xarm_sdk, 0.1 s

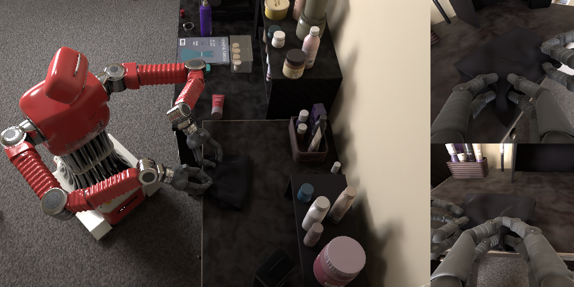R 758 164 50, 58 65 -49, 75 -67 0, 0, tips 18 -4 147, 18 5 148, -18 10 145, -18 -11 146. L 706 261 34, 78 2 -63, -6 -99 -10, 15, tips 19 16 147, 18 -15 147, -18 -19 147, -18 19 147. Camera 1248 -284 1300, -39 40 -83, 72 70 0
right.set_servo_cartesian([758.3, 164.2, 49.9, 179.9, -60.5, 48.4])
right.set_gripper_position(0)
right.move_thumb(18.4, -4.3, 146.9)
right.move_index(18.4, 5.0, 148.0)
right.move_middle(-18.4, 9.7, 145.2)
right.move_ring(-18.4, -10.6, 146.3)
left.set_servo_cartesian([705.9, 261.4, 34.2, -170.8, -50.5, -10.7])
left.set_gripper_position(101)
left.move_thumb(18.6, 15.7, 146.7)
left.move_index(18.4, -15.2, 146.5)
left.move_middle(-18.4, -19.3, 147.3)
left.move_ring(-18.4, 18.5, 146.5)

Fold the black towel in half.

right.set_servo_cartesian([758.9, 163.2, 50.2, 179.5, -60.5, 48.7])
right.move_thumb(18.4, 21.5, 130.7)
right.move_index(18.4, -32.8, 121.3)
right.move_middle(-18.4, -21.7, 125.8)
right.move_ring(-18.4, 24.0, 124.6)
left.set_servo_cartesian([704.4, 264.8, 31.4, -171.9, -50.2, -9.9])
left.set_gripper_position(133)
left.move_thumb(18.6, 18.1, 146.7)
left.move_index(18.4, -17.2, 146.5)
left.move_middle(-18.4, -20.3, 146.3)
left.move_ring(-18.4, 16.6, 144.8)
